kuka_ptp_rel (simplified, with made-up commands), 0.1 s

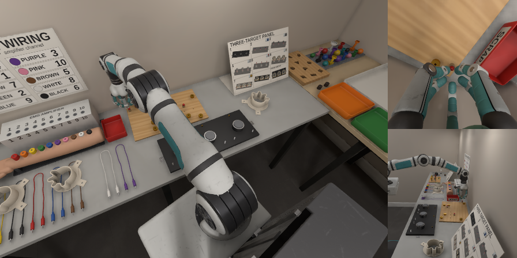R joints 0 68 45 0 68 -55, 792 -1 73, 0 0 -100, 58 81 0, 25, tips 0 -21 147, 20 -6 147, 12 17 147, -12 17 146, -20 -6 146. Torso joints 679. Base. Head -37 54. Camera 3 143 816, 47 -36 -81, -60 -80 0

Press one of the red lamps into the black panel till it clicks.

PTP_REL {A1 0.04, A2 0.38, A3 -0.12, A4 0.00, A5 -0.25, A6 -0.04}
GRIP(25.6)
